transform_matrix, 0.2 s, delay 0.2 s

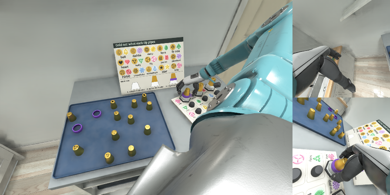R 254 -627 883, 1 -1 -100, 92 38 0, 60, tips 15 9 125, 21 84 125, 4 84 125. L 521 226 1426, 0 0 -100, -100 0 0, 96, tips 15 12 123, 21 -106 124, 4 -106 125. Base. Head -52 46. Camera 104 -63 1405, 43 -55 -72, -79 -62 0
right matrix: -0.383 0.924 0.007 0.254 0.924 0.383 -0.005 -0.627 -0.008 0.004 -1.000 0.883; gripper: 0.060; thumb: 0.015 0.009 0.125; index: 0.021 0.084 0.125; middle: 0.004 0.084 0.125
left matrix: -0.001 -1.000 -0.003 0.521 -1.000 0.001 0.001 0.226 -0.001 0.003 -1.000 1.426; gripper: 0.096; thumb: 0.015 0.012 0.123; index: 0.021 -0.106 0.124; middle: 0.004 -0.106 0.125
base: 0.000 0.000 0.000
head: -0.907 0.803

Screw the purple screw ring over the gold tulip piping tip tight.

right matrix: -0.624 0.781 -0.001 0.254 0.781 0.624 0.005 -0.624 0.004 0.002 -1.000 0.883; index: 0.021 0.085 0.125
left matrix: -0.001 -1.000 -0.003 0.520 -1.000 0.001 0.001 0.226 -0.001 0.003 -1.000 1.426
